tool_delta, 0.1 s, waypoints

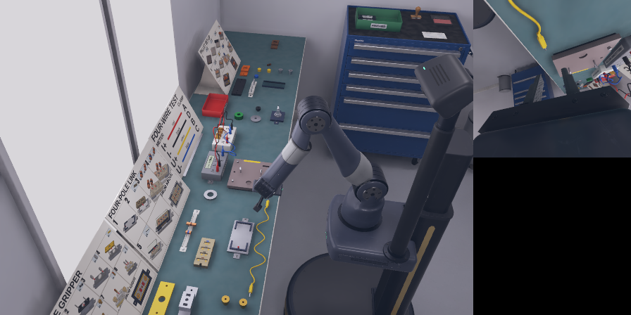R 126 1246 1251, 11 72 68, -98 -3 19, 39. Base. Camera 1335, 0 65 76, 100 0 0

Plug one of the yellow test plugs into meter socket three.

R520491500500497496500 B500500500
